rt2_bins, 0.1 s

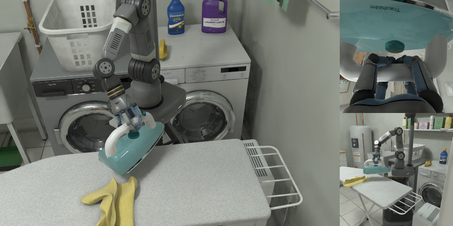R 223 -269 1060, 62 -6 -78, 62 65 44, 2, tips 0 -11 118, 7 0 117, 0 4 118, -6 0 119. Camera 891 -880 1816, -51 61 -61, 78 63 -3

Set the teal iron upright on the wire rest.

0 136 135 134 128 129 133 255 128 128 128 129 128 128 128 128 128 128 128 128
